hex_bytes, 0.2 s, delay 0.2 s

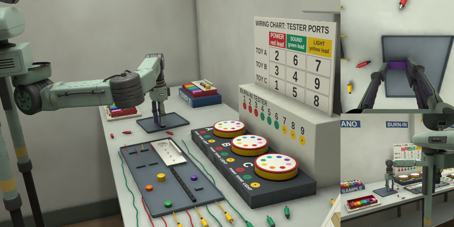R -82 488 1404, 0 100 0, -37 0 93, 44. Base. Camera 522, -3 31 95, 100 9 0

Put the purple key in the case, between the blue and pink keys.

801801771800800800ADF800800800
